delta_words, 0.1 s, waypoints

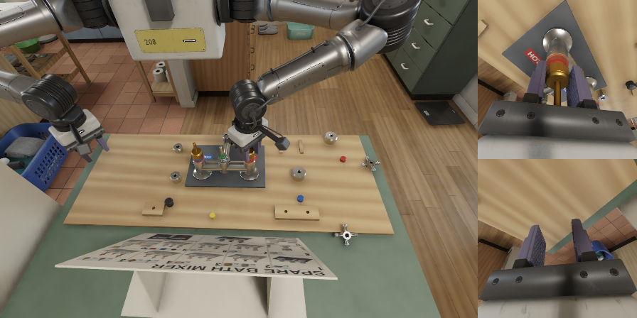R -414 466 416, 0 100 0, -68 0 -73, 40. L 4 508 431, 0 100 0, -74 0 -67, 31. Base. Camera 1485, -4 78 62, 100 5 0

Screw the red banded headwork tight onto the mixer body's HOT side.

R right 0 L right 1 down 3 cw 24 close 4 B500500500
